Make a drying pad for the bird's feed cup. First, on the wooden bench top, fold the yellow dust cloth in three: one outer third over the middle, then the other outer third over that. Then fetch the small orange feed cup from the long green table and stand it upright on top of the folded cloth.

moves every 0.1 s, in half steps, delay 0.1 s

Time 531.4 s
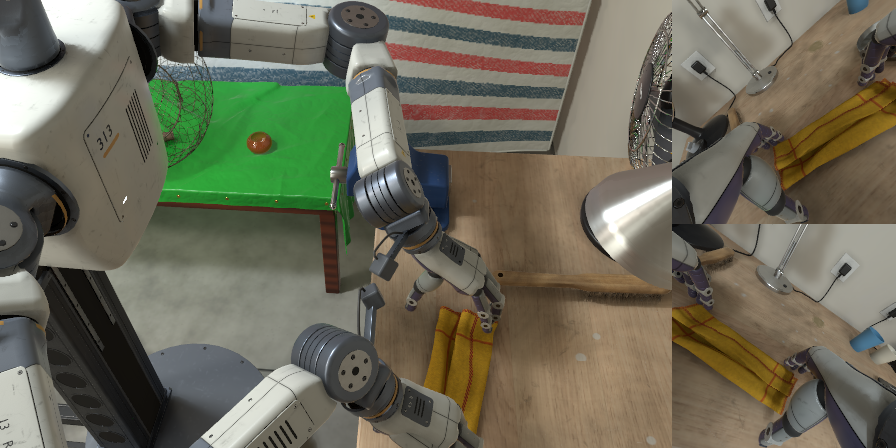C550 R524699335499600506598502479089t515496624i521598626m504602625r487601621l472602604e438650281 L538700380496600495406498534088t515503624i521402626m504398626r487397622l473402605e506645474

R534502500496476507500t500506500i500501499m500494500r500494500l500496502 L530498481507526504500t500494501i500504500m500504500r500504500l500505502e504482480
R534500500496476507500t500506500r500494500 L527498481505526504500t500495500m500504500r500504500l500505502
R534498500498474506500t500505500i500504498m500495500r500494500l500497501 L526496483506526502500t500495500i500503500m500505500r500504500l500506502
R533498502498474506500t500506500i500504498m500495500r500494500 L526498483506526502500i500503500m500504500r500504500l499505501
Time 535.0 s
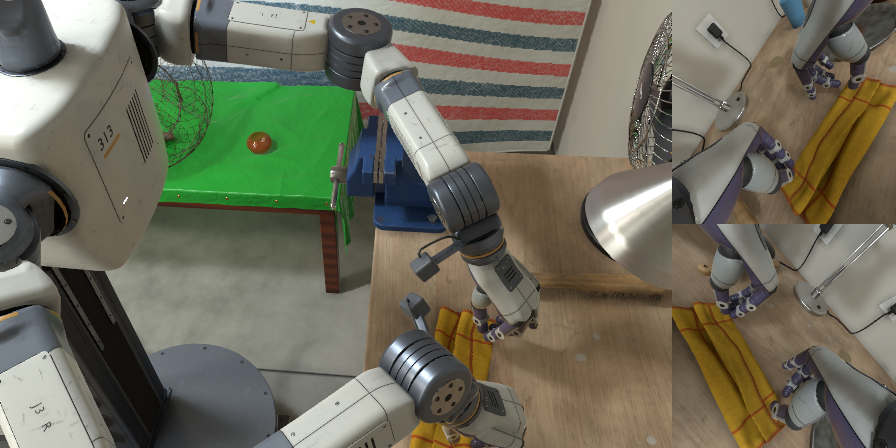C550 R538699335488599498598512515032t515526624i521595627m504550625r487561622l472558609e450649287 L549699373491599508425488565000t515461625i521449626m504450625r488450622l472410609e506642463

Rt500505500i500504498r500495500 Lt500493497i500505498m500502499
Rt500506499i500504498r500495500 Lt501486495i499509497m500504499
Rt500506499i500504498r500495500 Lt502479492i499512495m500505498l500501500
Rt500505500i500509498
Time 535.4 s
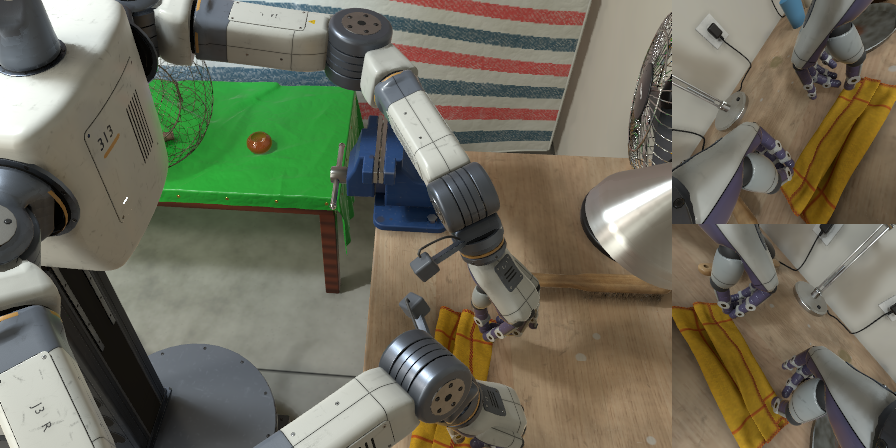C550 R538699335488599498598512515024t515533624i521595627m504550625r488554622l472553610e450649287 L549699373491599508425488565000t515457623i522450626m504451625r488450622l472410609e506642463

Lt503482492
Rt500503500 Li497511495l500502500
Rt500504500
Rt500504500
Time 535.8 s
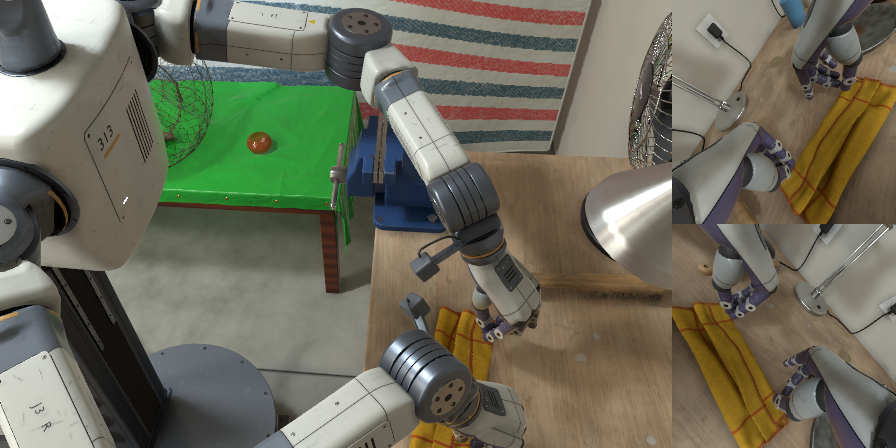C550 R538699335488599498598512515023t515537624i521602626m504550625r488551621l472553610e450649287 L549699373491599508425488565000t514455623i521449626m503451625r488450622l472413609e506642463

Rt500504500 Li499513495l500502500
Rt500504500
Rt500505498i500499500m500499499r500518500l499515500
Rt501512495i500494501m500497498r500519500l500520500 Ll500501500
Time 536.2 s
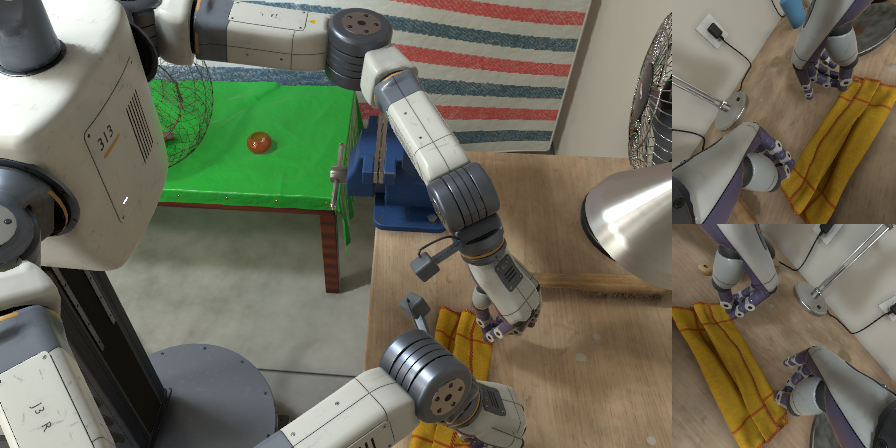C550 R538699335488599498598512515019t515541624i521602626m504550625r488552622l472554610e450649287 L549699373491599508425488565000t514455623i522449626m503451625r488450622l472415609e506642463

Rt499501500i500499499m499500500r500495500l501496499 Ll500501500
Ri500503499m500501501r500495500l501492499 Ll500501500
Rr500493499l501492499 Ll500501500
Rt499499501r500494499l501495500 Ll500501500
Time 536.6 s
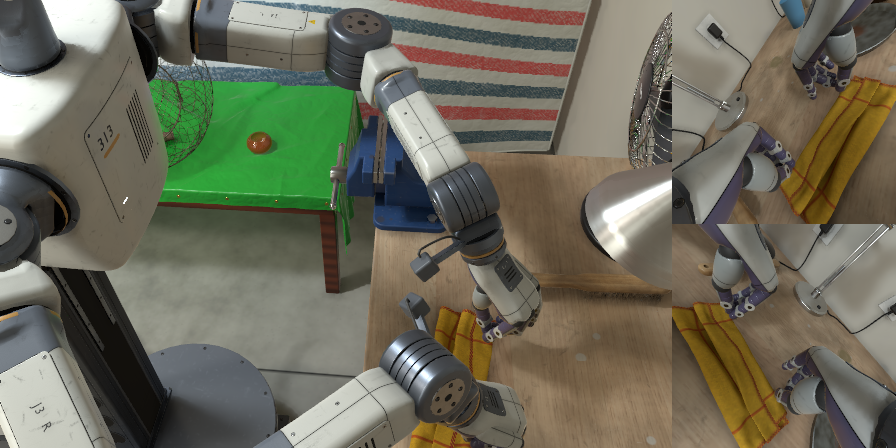C550 R538699335488599498598512515014t516544624i520595627m504551625r487558622l472557609e450649287 L549699373491599508425488565000t514455623i522449626m503451625r488450622l472416609e506642463

Rr500495500 Ll500501500
Rt500499500i501507499m500499500r500501501l500501500 Ll500501500
Rt500507496i500503499m500497498r500518500l500520500 Ll500501500
Rt501515493i500496501m500495497 Ll500501500
